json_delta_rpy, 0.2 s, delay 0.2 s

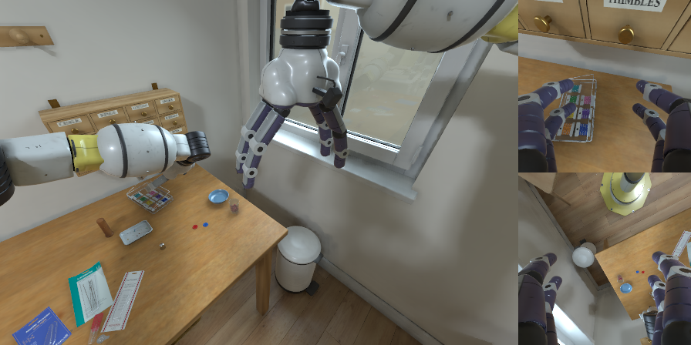R 549 -159 380, 0 0 -100, -17 99 0, 202, tips 29 -117 235, 29 116 235, -29 116 235, -29 -116 235. L 974 295 101, 51 60 -62, 75 -66 -1, 135, tips 29 81 235, 29 -80 235, -29 -81 235, -29 80 235. Camera 159 -15 647, 80 -13 -59, -17 -99 0

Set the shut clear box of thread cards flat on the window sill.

{"left": {"position": {"x": 0.9, "y": -0.9, "z": -12.2}}}
